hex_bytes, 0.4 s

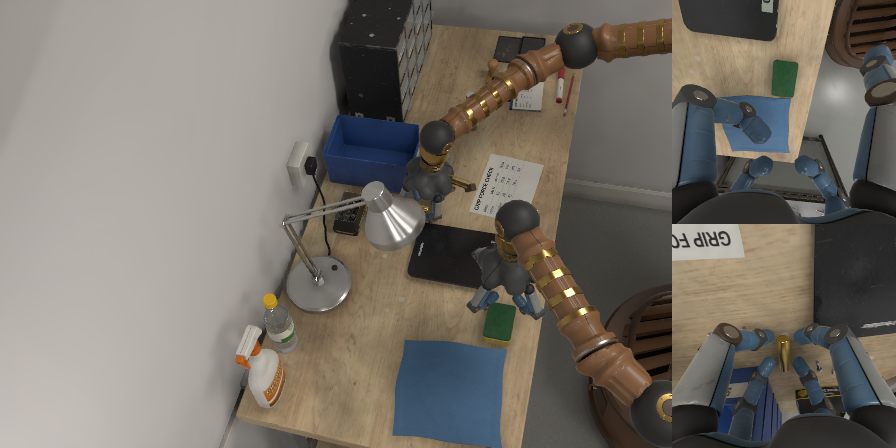R 18 1680 1253, -15 99 5, -93 -12 -35, 45, tips 0 -33 179, 33 0 179, 0 32 179, -33 0 179. L 175 1504 859, -3 100 1, 82 2 57, 147, tips 0 132 168, 34 0 132, 0 -35 132, -34 0 132. Camera 1710, -10 81 58, 99 13 0

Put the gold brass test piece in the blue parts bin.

8037FC860800800800C6D80081D7FD7E87FD7FE8007E180181D8008017FE8008008008008003FC800800800800800800800800800800800800
